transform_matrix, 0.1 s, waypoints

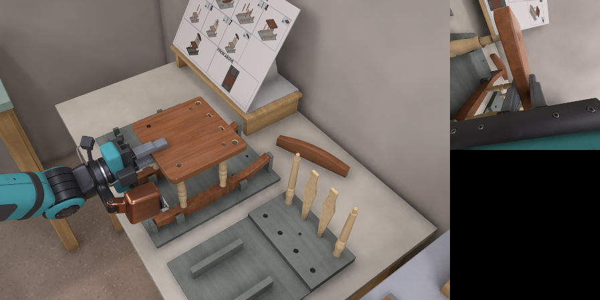R 802 -243 892, 86 -52 -1, 1 0 100, 16. Base. Camera 337 -621 1514, 61 30 -73, 44 -90 0
matrix: 0.516 0.008 0.856 0.802 0.856 0.001 -0.516 -0.243 -0.005 1.000 -0.006 0.892; gripper: 0.016
base: 0.000 0.000 0.000

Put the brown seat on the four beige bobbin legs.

matrix: 0.505 0.005 0.863 0.806 0.863 0.002 -0.505 -0.239 -0.004 1.000 -0.003 0.880; gripper: 0.000
